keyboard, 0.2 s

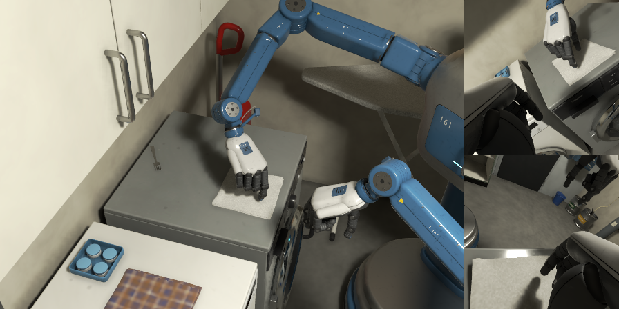R 68 1159 1224, 1 100 0, 51 -1 -86, 53, tips 21 15 177, 21 117 178, 9 62 106, -15 57 94, -30 56 85. L 267 1057 948, -1 100 0, 95 1 -31, 60, tips 22 -8 177, 22 -117 178, 9 -62 106, -14 -57 94, -30 -55 85. Camera 2044, 0 64 77, 100 0 0

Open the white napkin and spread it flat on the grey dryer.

R> d3 r1 s10 e1 x13 thumb 0 6 0 index 0 -3 0 L> x14 thumb 0 -7 0 index 0 7 0
